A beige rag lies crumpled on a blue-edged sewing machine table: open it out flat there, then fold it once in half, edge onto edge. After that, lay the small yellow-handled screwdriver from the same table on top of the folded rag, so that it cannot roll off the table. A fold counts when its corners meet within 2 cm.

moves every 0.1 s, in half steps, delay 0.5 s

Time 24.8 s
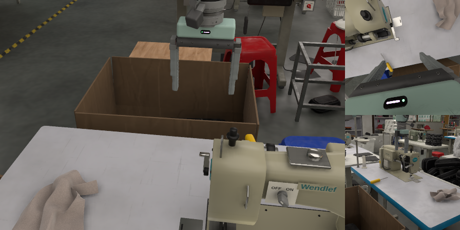C534 R514596417500600500401500514110e501519470

hold
R491500498498502501500
R478502496496506501500
R457504494495514504500
R435506492491520505500
R416508492489524505500
R403512496487528506500
R399512499485530507500
R396510502485530507500
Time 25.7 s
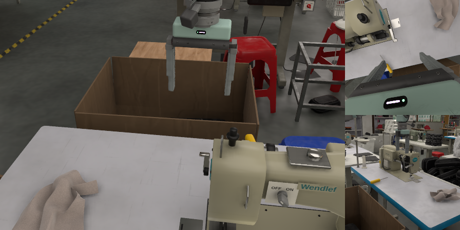C534 R512596416500600499401500516110e500520470

R397510506485530507500
R398512510485530507500
R402510513485530507500
R410506512487528506500
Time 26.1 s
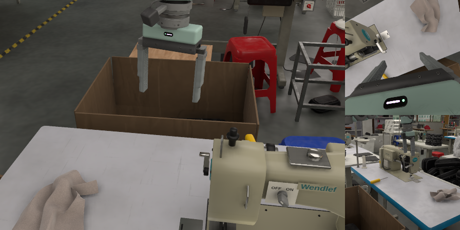C534 R493598415494599491407497536110e489525474

R429506513491522505500
R451506511493514504500
R475504506496508501500
R490502503
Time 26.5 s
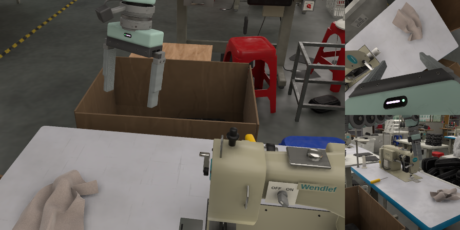C534 R471600416486597482417498556110e477532482

hold
R500500500
hold
Re480440504
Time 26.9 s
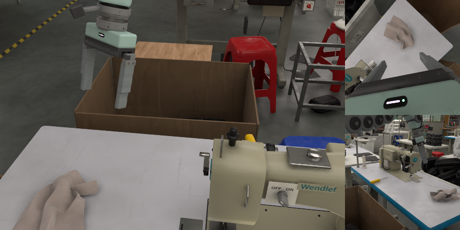C534 R458602418480596478426500567110e470536488

hold
hold
hold
R504504501
R498516499e501518502
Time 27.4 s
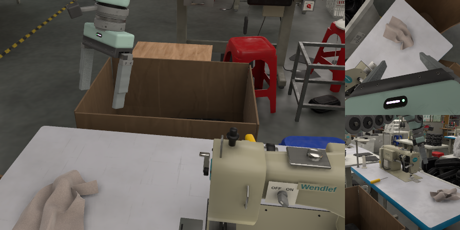C534 R457602418480596478427500568110e470536489

R498532501e500536500
R501546502e502550501
R500554500e502552501
R500560500e502554499
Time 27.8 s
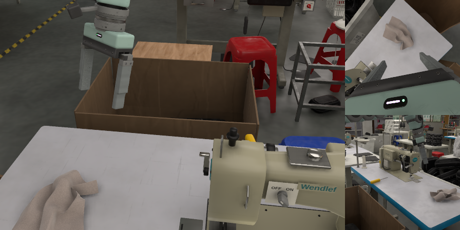C534 R457602418480596478427500568110e467529489

R500554500e502550501
R500546500e502546501
R500544500e501546502
R500542500e501546502
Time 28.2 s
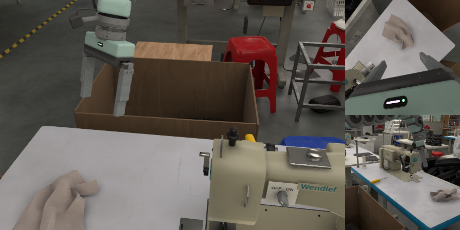C534 R457607418480596478427500568110e467535489

R500532500e501540502
R500516500e500522500
hold
hold
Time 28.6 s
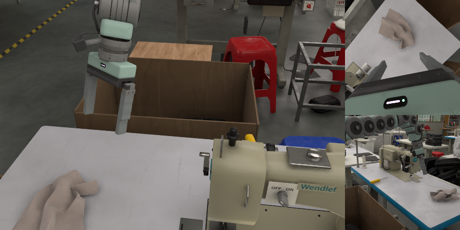C534 R457620418480596478427500568110e467546489

hold
R500502500
hold
R499504498501500502460
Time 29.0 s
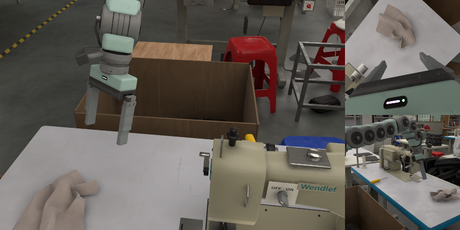C534 R457626418480596478427500568110e467554489

R496514493499504502460
R489528483497508503460
R479546471495514506500
R471562461493520506460
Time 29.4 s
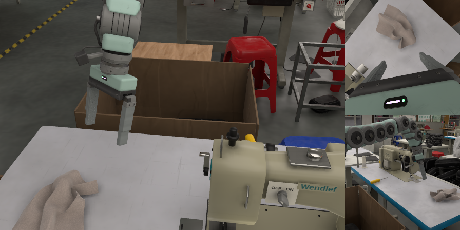C534 R457626418480596478427500568110e467554489

R470574457493524506460
R470574457492524509500
R478570469494518508500
R488564481495510506500
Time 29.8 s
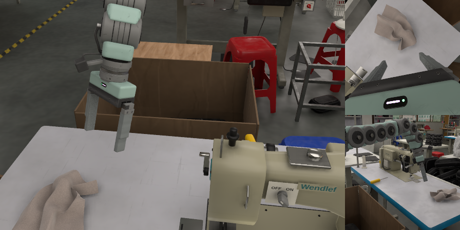C534 R455631416478595479430499571103e468555487

R493558490
R496552495
R498548501
R500536500
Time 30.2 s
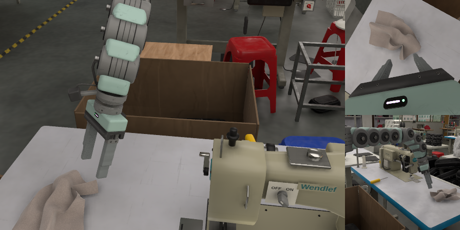C534 R449646407470593480442499582067e472562476

R499518498
R499506498498500501500
hold
hold
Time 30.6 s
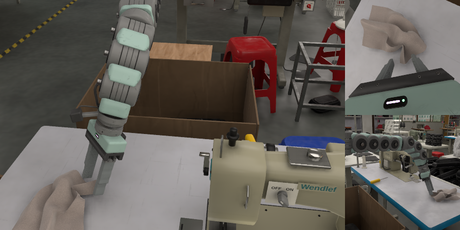C534 R448658405468593480445499583058e476572473

R499506498500500500460
R499506498500500500460
R499506498501500502460
hold
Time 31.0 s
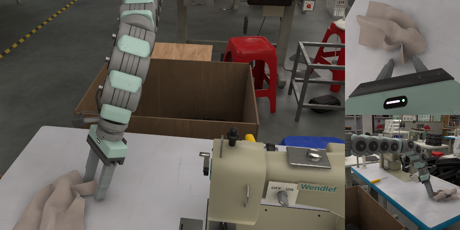C534 R448660405468592479444500583058e476575473

hold
R496506501500502500460
R495506506500502500460
R495506506500500500464
hold
